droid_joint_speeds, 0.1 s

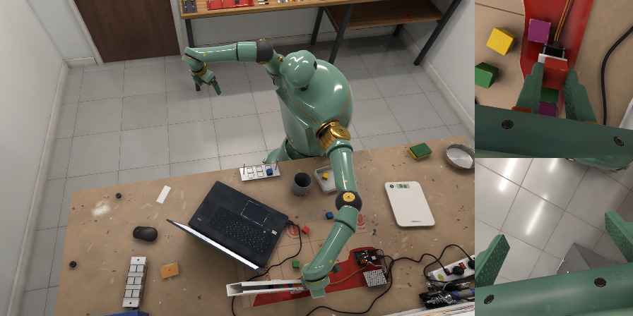R joints 169 -24 145 88 -10 114 87, 507 -266 1021, -29 0 -96, -41 91 12, 110. L joints 127 66 -121 41 137 -115 -5, 497 681 829, -18 5 -98, 29 96 0, 24. Torso joints 139. Base. Camera 840 718 2036, -23 -47 -85, -90 44 0

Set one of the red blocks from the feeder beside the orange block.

[-0.04, 0.02, 0.00, -0.04, 0.00, 0.01, 0.01, 0.00, 0.52, 0.53, 0.13, 0.59, -0.20, -0.09, 0.16, 1.00, 0.000, 0.000, 0.000, 0.00]
